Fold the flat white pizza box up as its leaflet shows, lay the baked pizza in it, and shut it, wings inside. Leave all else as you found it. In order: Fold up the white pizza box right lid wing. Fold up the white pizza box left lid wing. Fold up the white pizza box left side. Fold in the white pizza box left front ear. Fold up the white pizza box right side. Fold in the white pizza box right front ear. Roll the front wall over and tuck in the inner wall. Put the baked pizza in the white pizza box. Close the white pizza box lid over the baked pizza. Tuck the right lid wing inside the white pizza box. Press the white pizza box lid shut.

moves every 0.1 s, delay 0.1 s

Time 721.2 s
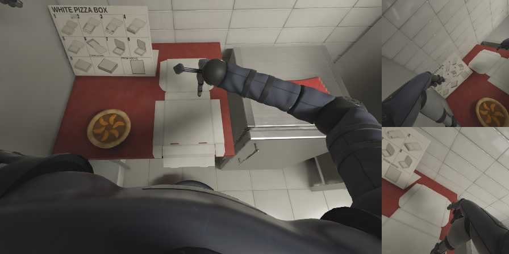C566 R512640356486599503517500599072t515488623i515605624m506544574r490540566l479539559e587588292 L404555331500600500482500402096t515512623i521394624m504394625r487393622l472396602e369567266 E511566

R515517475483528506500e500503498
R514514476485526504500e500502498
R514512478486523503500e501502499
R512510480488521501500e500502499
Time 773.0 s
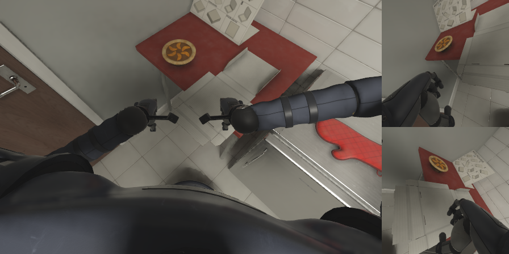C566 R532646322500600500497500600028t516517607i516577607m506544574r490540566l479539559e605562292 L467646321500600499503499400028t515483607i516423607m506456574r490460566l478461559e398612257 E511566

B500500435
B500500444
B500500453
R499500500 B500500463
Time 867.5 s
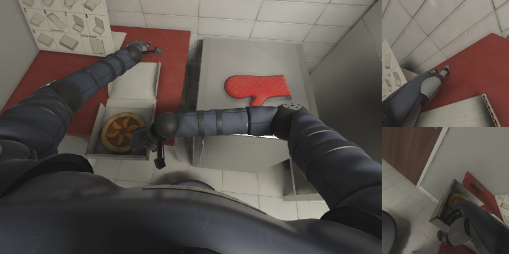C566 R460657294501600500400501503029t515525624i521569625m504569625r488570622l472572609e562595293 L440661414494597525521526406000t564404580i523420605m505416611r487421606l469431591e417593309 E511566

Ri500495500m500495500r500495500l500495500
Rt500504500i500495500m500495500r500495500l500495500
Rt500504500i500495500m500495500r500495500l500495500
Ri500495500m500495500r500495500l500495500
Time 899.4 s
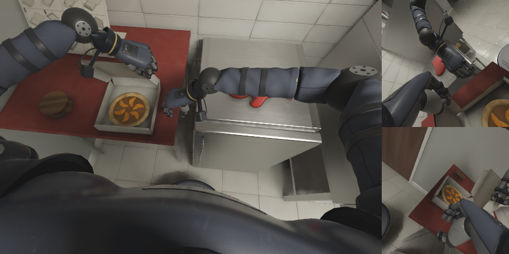C566 R483645323499600501400499509029t515525624i521568625m504569625r487570622l472572610e579573302 L463614350502598519400500509000t515460623i520448626m503448624r488449621l473451610e383571294 E511566

R455503496 L503488524486499501500
R460506498 L502491520488500501500
R468512498e470523494 L502494510
R478519498e479533487 L501498502499500501500
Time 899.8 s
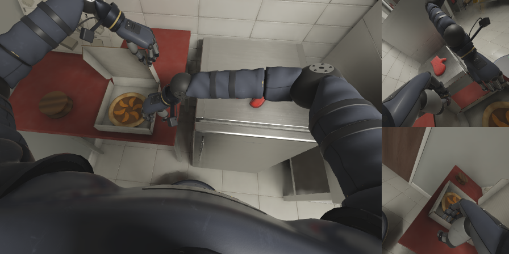C567 R465647321500600500400500508029t515525624i521568625m504569625r487570622l472572610e563578303 L464610358500600500400500509000t515460623i520448626m503448624r488449621l473451610e392572303 E511566

R490524498e488533485 L500499498
R498522498e494525488
R501513500e498513493
Re500504498
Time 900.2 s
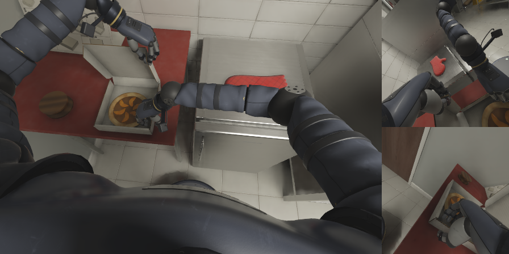C566 R461656320500600500400500509029t515525624i521568625m504569625r487570622l472572610e559588298 L464609358500600500400500509000t515460623i520448626m503448624r488449621l473451610e392572304 E511566

hold
hold
hold
Lt503472486i499521490
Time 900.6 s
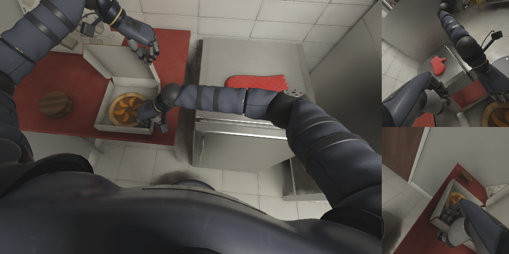C566 R461656320499600500400499509029t515525624i521568625m504569625r487570622l472572610e559588298 L464609358500600500400500509000t515460623i520448626m503448624r488449621l473451610e392572303 E511566

R501499499 L501499499
hold
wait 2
Rt500504500i500497500m500496500r500495500l500495500
hold
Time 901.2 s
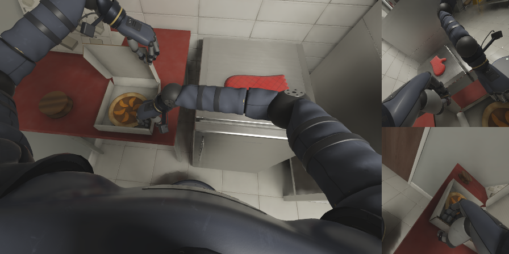C566 R461656320499600500400499509029t515525624i521568625m504569625r487570622l472572610e559588298 L464609358500600500400500509000t515460623i520448626m503448624r488449621l473451610e392572303 E511566

Rt500504500i500497500m500496500r500495500l500495500
Rt500504500i500497500m500496500r500495500l500494500
Ri500497500m500496500r500495500l500494500
Rt500503500i500497500m500496500r500495500l500494500
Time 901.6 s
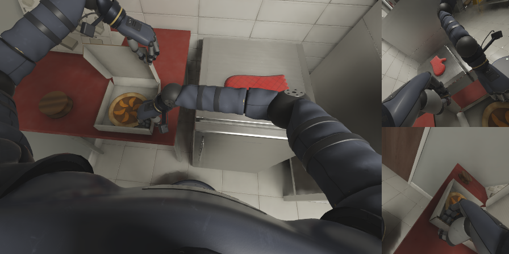C566 R461656320499600500400499509019t515530624i521564625m504563625r487563622l472564610e559588298 L464609358500600500400500509000t515460623i520448626m503448624r488449621l473451610e392572303 E511566

Rt500503500i500496500m500495500r500495500l500494500
Rt500504500m500496500r500495500l500494500
Ri500496500m500495500r500494500l500494500
Rt500504500i500496500m500495500r500494500l500495499
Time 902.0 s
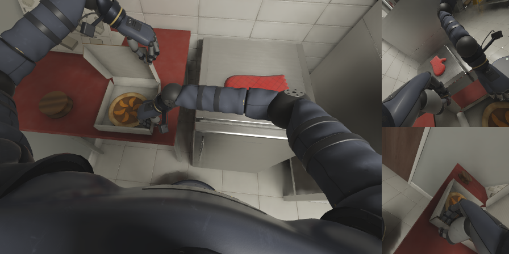C566 R461656320499600500400499509011t515533624i521560625m504558625r487557622l472558610e559588298 L464609358500600500400500509000t515460623i520448626m503448624r488449621l473451610e392572303 E511566

Rt500504500i500496500m500495500
Rt500504500i500496500m500495500r500499499l500499500
Rt499504500i500496500
Rt500499500i500496500m500500499
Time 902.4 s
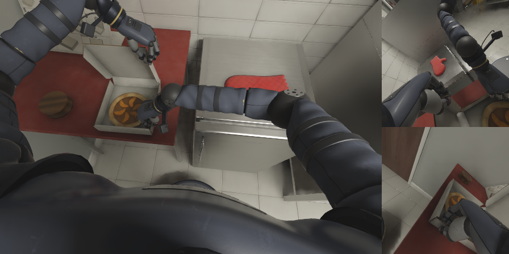C566 R461656320499600500400499508002t515537624i521556625m504553626r487553622l472553609e559588298 L464609358500600500400500509000t515460623i520448626m503448624r488449621l473451610e392572303 E511566

Rt500501499m500498499l500499500
Rt501512496i500496498m500496498r500499500l500497500
Rt502524490i499491495m500492497r501497499
Rt504534484i499485493m501490495r501496498l501497499
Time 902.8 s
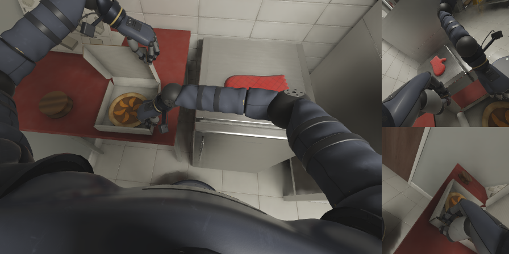C566 R461656320499600500400499508000t515538624i521552625m504553625r487553622l472552610e559588298 L464609358500600500400500509000t515460623i520448626m503448624r488449621l473451610e392572303 E511566

Rt504532484m501490495r501496498l501497499
L501499500500497499500
Ri496486493m500490495 L502499500500490498500
Rl501497499 L503499500500484496500
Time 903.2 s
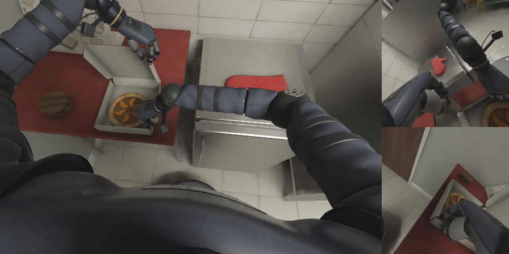C566 R461656320500600500400499508000t516540624i525552625m504552625r488552621l473551610e559588298 L465609358501600500400501505000t515460623i520448626m503448624r488449621l473451610e391572302 E511566

L503499500500482496500
L503499500500481496500
L503500500500481495500
L503500501499481495500
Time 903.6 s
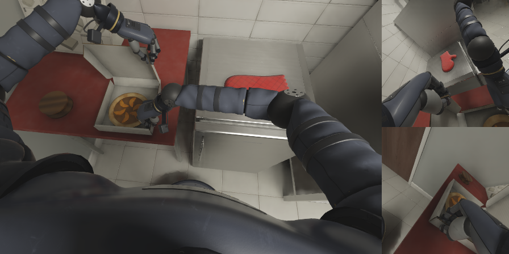C566 R461656320499600500400499508000t516540624i522552625m503552625r488552621l472551610e559588298 L466609359507600501403507479000t515460623i520448626m503448625r488448621l473451610e386573297 E511566

L503499501499481495500
L503499501500481495500
L503499501500481496500t502472486
L503499502500481496500
